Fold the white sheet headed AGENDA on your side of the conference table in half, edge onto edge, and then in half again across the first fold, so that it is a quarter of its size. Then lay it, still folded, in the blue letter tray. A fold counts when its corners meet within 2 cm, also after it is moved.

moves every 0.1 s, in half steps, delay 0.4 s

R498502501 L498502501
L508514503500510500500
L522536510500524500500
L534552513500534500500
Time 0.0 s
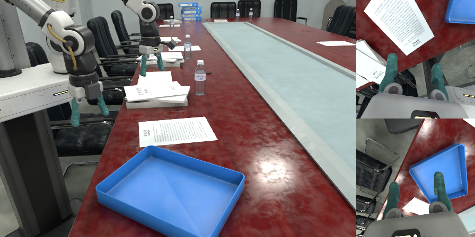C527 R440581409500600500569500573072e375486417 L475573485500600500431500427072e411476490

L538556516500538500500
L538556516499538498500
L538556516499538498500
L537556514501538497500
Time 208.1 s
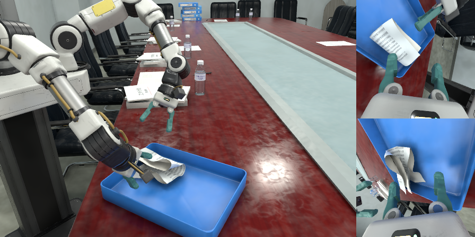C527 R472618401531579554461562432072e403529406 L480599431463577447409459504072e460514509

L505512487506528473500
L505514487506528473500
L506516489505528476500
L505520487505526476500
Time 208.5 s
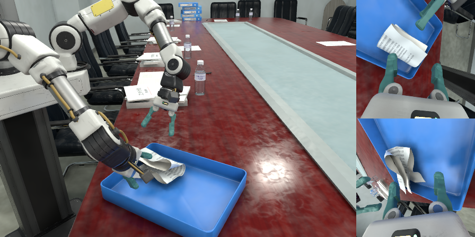C527 R472618401531579554461562432072e403529406 L481602429468584457405475520072e461512503

L503530488504522479500
L501550487503516483500
L498568486502510490500
L496568486
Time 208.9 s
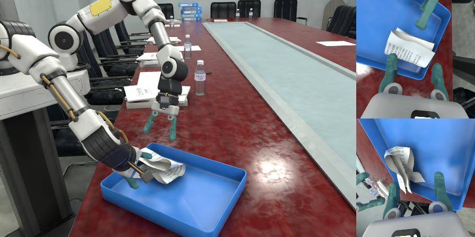C527 R472618401531579554461562432072e403529406 L483605426475591466408490539072e462511497

L492556488
L490546487
L489542485
L491528489
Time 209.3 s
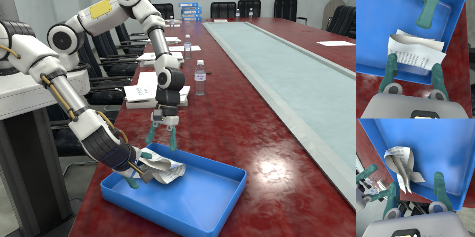C527 R472617401531579554461562432072e403529406 L484614423482594470413499550072e464515491

hold
hold
hold
hold
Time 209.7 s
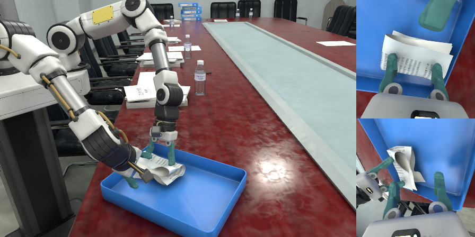C527 R472617401531579554461562432072e403529406 L482624420482594471413499550072e466522486

R500494480 L502482510505500496500
R502486460 L508462518510500493500
R502482446 L510446522516500491500
R501482447 L512446521517500490500
R503482448 L517468534519500489500
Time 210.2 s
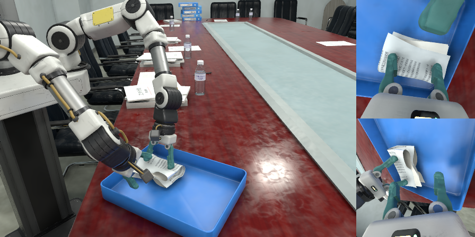C527 R472617401531579554461562432072e403529406 L482626420482594470413499550072e466522485

R503484453 L525492546519500489500e489482496
R501490469 L519506538515500493500
hold
hold
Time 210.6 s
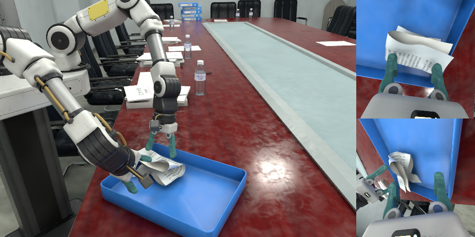C527 R473614392530579554461562432072e402532402 L484616424488597479413500550072e462512484

hold
hold
hold
L497526497500512500500
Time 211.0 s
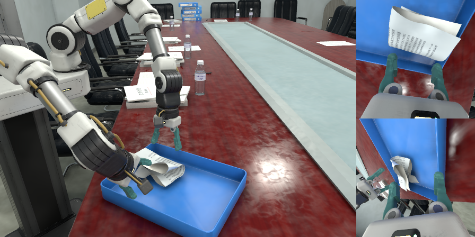C527 R474612385530579554461562432072e401535398 L488616430493599488413499550072e461510484

L495548494500522500500
L492552492500518500500
L492536492
L491526491
L489522485499500498500
L486520478501500497500
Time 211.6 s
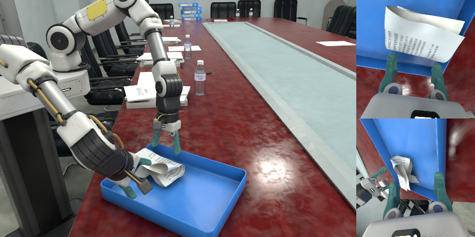C527 R474612386531579554461562432072e401535398 L487620429492599489417499556072e462514482

L483518471503500497500
L478516466503500497500
L476516467503500497500
L484512479
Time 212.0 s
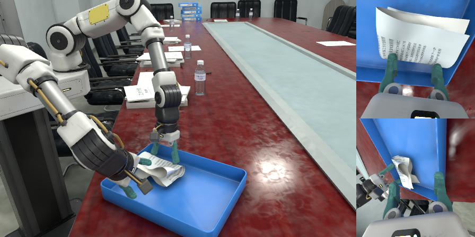C527 R474612386531579554461562432072e401534398 L486626427491599489419499559072e464518480

hold
hold
hold
R513524514495514502460
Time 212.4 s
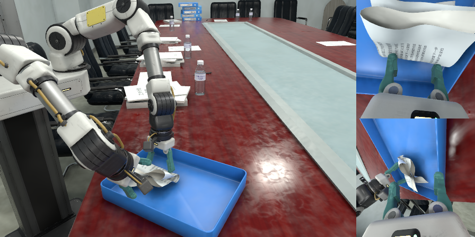C527 R474612385531579554461562432072e401535398 L482629421494599491419500559072e463520473

R523546527490528507460
R522548530487530510460
R514534518487524510500
R510526513486520508460 L498502501
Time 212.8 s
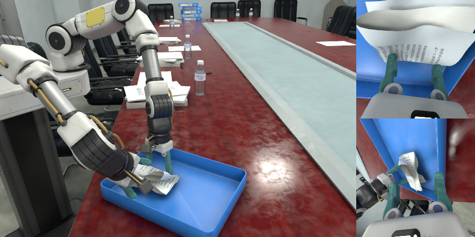C527 R474612386531579553460562432072e401535398 L482630420494599491419500559072e462520471

R508524512488520508463
R509530516489526509500e508502527
R508538518490530511500e509510529
R506544519492522508500
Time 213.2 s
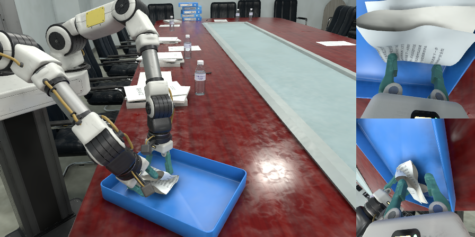C527 R478620390534585541444553436032e404535404 L482630420494599491419500559072e462520471

R502546514
R501540506
R498530501
R498516501
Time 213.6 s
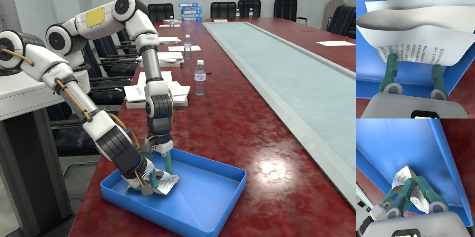C527 R480627393534590528430545444000e405536410 L482630420494599491419500559072e462520471

hold
hold
hold
R498502501499500503500 L500482504491494509500
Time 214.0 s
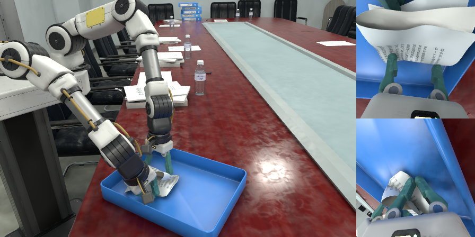C527 R480634395534590527429544445000e406542411 L482630420494599491419500559072e462520471

R498502501494498505500 L501462506481488515500
R498502501485490507500 L503456507476486515500
R498502501476482506500 L502460504479488512500
R497502499472478506500 L502464499483488510500
R497502499469478505500 L502464499484488509500
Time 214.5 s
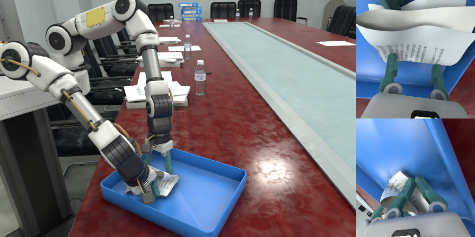C527 R480634395534590527429543445000e406542411 L481629420492599489418500558072e463520473

R498502501471478504500 L498468495486486508500
R498502501471476504500 L493470490485486507500
R498502501471476504500 L492474486485486507500
R498502501469476505500 L492476486485484507500
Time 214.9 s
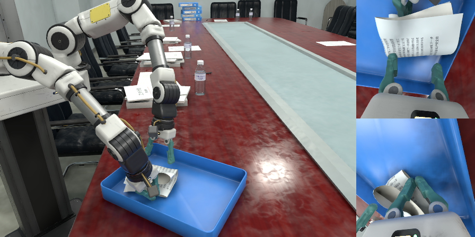C527 R480634395527595517433531432000e407543416 L482620421485596474413500550072e464517485

R498502501470478507500 L492488482487480506500
R497504499472480506500 L491500480491480504500
R497504499482486504500 L492504486495486502500
hold
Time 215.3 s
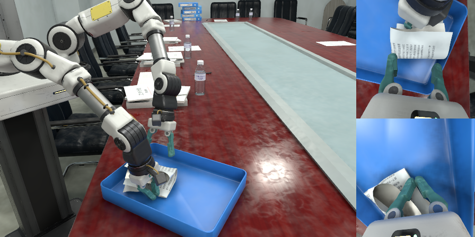C527 R480634394523597502445514418000e407543422 L482614419483592464409500541072e464515491

L497502499
hold
hold
L498500501
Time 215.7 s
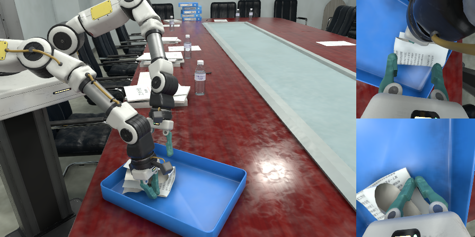C527 R480634395520597487457497410000e408544428 L480613415486588456405499530072e464515492

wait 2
R496504500 L500502500500506500500
R496504500500502500500 L500502500500512500500
R496504500500512500500 L502504499500516500500
R496504500500522500500 L502504499500516500500
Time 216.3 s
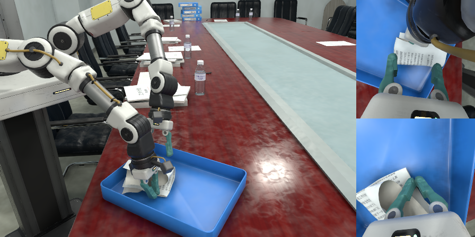C527 R481634394520597487457496410000e408544428 L480613415486588455404500529072e464515492

R496504500502526499500 L500504500500516500500
R496504500502526499500 L500502500500516500500
R494504501500528500500 L502502499500516500500
R494504501500526500500 L502504499500514500500
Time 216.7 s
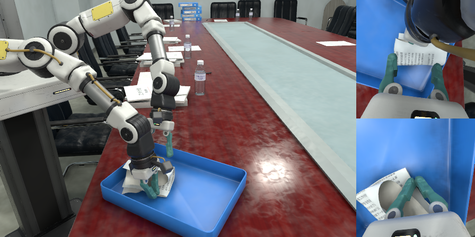C527 R480634394520597486455496411000e408544429 L481613415483588456407499536072e464517492

R496504500500518500500 L500504500500510500500
hold
R496506502 L498500501
hold
